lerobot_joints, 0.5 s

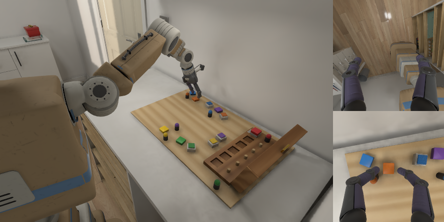R joints -43 126 -11 63 -41 26 -84, 319 -765 49, 1 -35 -94, -100 -3 0, 41, tips 0 -29 146, 0 29 146. L joints 143 10 -146 69 -74 62 -138, 454 279 250, 0 0 -100, 0 -100 0, 126, tips 0 75 146, 0 -74 147. Torso joints 466. Base. Camera -452 -269 577, 75 -32 -58, -40 -92 -1
{"right_j1.pos": -43.4, "right_j2.pos": 125.6, "right_j3.pos": -10.7, "right_j4.pos": 63.4, "right_j5.pos": -41.3, "right_j6.pos": 26.4, "right_j7.pos": -84.2, "right_grip.pos": 33, "right_thumb_x.pos": 0.0, "right_thumb_y.pos": -29.1, "right_thumb_z.pos": 146.0, "right_index_x.pos": 0.0, "right_index_y.pos": 28.7, "right_index_z.pos": 146.4, "left_j1.pos": 143.3, "left_j2.pos": 9.7, "left_j3.pos": -146.1, "left_j4.pos": 68.9, "left_j5.pos": -73.6, "left_j6.pos": 61.6, "left_j7.pos": -138.4, "left_grip.pos": 100, "left_thumb_x.pos": 0.0, "left_thumb_y.pos": 74.6, "left_thumb_z.pos": 146.0, "left_index_x.pos": 0.0, "left_index_y.pos": -74.0, "left_index_z.pos": 146.6, "t1.pos": 465.8, "forward.pos": 0.0, "left.pos": 0.0, "turn_left.pos": 0.0}

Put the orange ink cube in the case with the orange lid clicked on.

{"right_j1.pos": -47.9, "right_j2.pos": 124.3, "right_j3.pos": -8.7, "right_j4.pos": 62.8, "right_j5.pos": -38.7, "right_j6.pos": 24.7, "right_j7.pos": -82.7, "right_grip.pos": 22, "right_thumb_x.pos": 0.0, "right_thumb_y.pos": -20.5, "right_thumb_z.pos": 146.0, "right_index_x.pos": 0.0, "right_index_y.pos": 21.7, "right_index_z.pos": 146.4, "left_j1.pos": 143.4, "left_j2.pos": 9.8, "left_j3.pos": -146.1, "left_j4.pos": 68.9, "left_j5.pos": -73.6, "left_j6.pos": 61.6, "left_j7.pos": -138.4, "left_grip.pos": 100, "left_thumb_x.pos": 0.0, "left_thumb_y.pos": 74.6, "left_thumb_z.pos": 146.0, "left_index_x.pos": 0.0, "left_index_y.pos": -74.0, "left_index_z.pos": 146.6, "t1.pos": 465.8, "forward.pos": 0.0, "left.pos": -0.1, "turn_left.pos": 0.0}
